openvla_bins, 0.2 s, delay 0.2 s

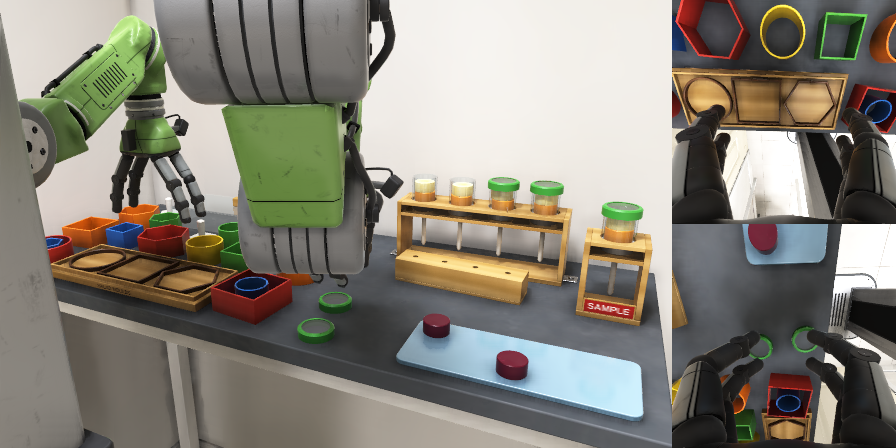R 7 59 761, 4 95 32, -45 30 -84, 51, tips 19 -34 146, 18 34 146, -18 34 146, -18 -34 146. L -297 -28 904, 2 95 31, 90 12 -43, 126, tips 18 74 147, 18 -74 147, -18 -74 147, -18 74 147. Base. Camera 387, -2 -95 -31

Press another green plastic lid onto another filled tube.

123 147 130 128 128 128 104 128 128 128 128 128 128 128 128 128 128 128 128 128 128 128 128 128 128 255 128 128 128 128 128 128 128 128 128 128 128 128 128 128 128
